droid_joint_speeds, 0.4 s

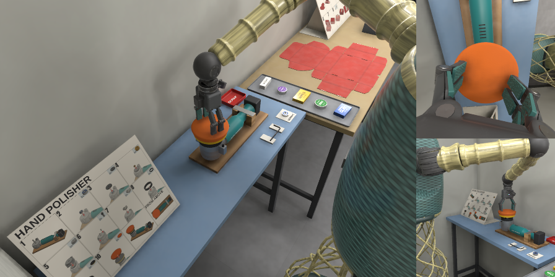R joints 103 39 60 112 -89 -66 2, 672 -123 187, 0 0 -100, -93 36 0, 85. Torso joints 807. Base. Camera 162 527 929, 44 -55 -71, -80 -59 -4

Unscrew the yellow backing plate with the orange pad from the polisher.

[0.03, -0.01, -0.03, 0.00, 0.02, 0.01, 1.92, 0.24, -0.004, 0.000, 0.000, 0.000]
